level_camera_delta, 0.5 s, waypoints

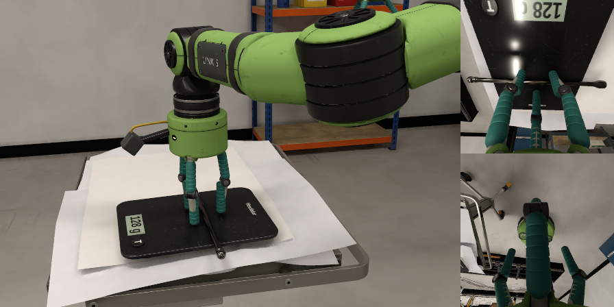R 332 155 1251, 0 100 0, 58 0 81, 102. L -51 324 681, 0 100 1, -69 -1 73, 45. Camera 1150, -1 33 94, 100 2 0

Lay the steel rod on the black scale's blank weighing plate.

L500440499
